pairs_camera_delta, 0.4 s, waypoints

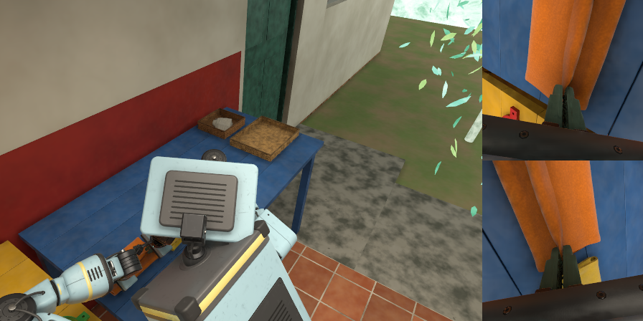R -350 339 1283, -47 48 74, -66 -75 7, 4. L -441 414 1172, -47 48 74, 66 75 -7, 4. Base. Camera 1090, 5 -81 -59

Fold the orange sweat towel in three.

R: position x=+7 y=+16 z=+5 rotation rx=+1.5 ry=-1.2 rz=+1.9 grip=+16 | L: position x=+8 y=+17 z=+4 rotation rx=+1.5 ry=-1.1 rz=+1.7 grip=+16
